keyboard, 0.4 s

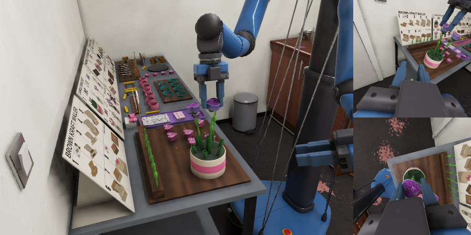R 87 360 741, 2 98 -20, -98 -2 -18, 42. L 277 403 517, -88 34 33, 35 0 94, 30. Base. Camera 660, -3 48 88, 100 6 0

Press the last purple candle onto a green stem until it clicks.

R> d3 f15 s4 i1 q3 l1 x10
